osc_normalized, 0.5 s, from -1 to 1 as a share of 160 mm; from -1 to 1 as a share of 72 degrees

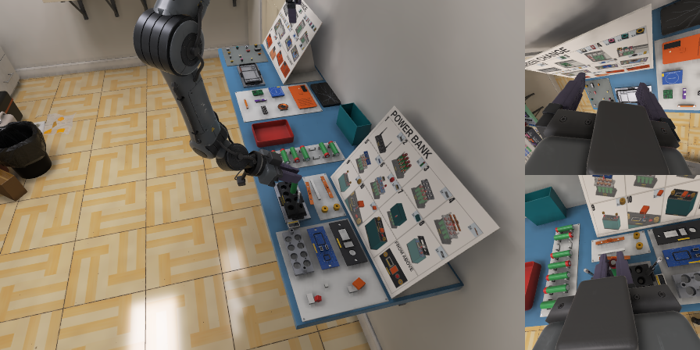R 137 -385 925, 85 2 -53, 2 -100 0, 17. L 325 329 1114, 20 30 -93, -41 -84 -35, 94. Base. Camera -84 -1002 1622, 14 67 -73, 98 -20 0

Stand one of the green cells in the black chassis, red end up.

[0.018, -0.007, -0.014, 0.006, -0.008, 0.000, 1.00, 0.000, 0.000, 0.000, 0.000, 0.000, 0.000, -1.00, 0.000, 0.000, 0.000]
